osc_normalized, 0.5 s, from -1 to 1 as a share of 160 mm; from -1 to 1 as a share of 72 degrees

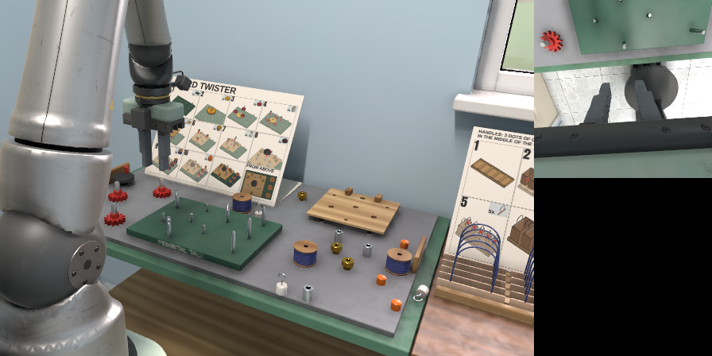R 441 183 209, 0 0 -100, 0 -100 0, 30. Base. Camera -250 -387 539, 84 40 -38, 44 -89 5

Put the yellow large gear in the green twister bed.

[0.059, 0.780, -0.153, 0.000, 0.000, 0.000, 0.45, 0.000, 0.000, 0.000]
